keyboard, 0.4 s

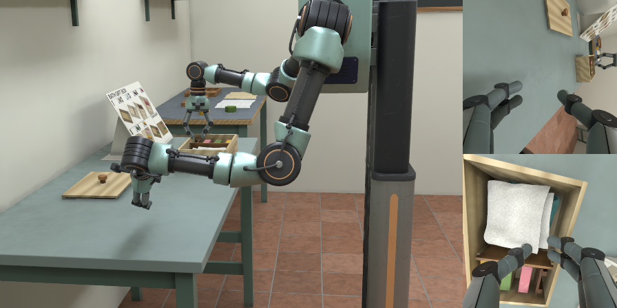R -136 440 2096, -5 100 0, -99 -4 -10, 21, tips 0 -20 145, 12 18 147, -12 18 147. L -227 451 1451, -4 60 80, 29 -76 58, 50, tips 0 34 146, 12 -33 147, -12 -33 147. Base. Camera 563, -1 24 97, 100 2 0

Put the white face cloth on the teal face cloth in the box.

R> a3 f1 w4 i2 q16 z4 thumb 0 -2 0 index 0 1 0 middle 0 2 0 L> x1
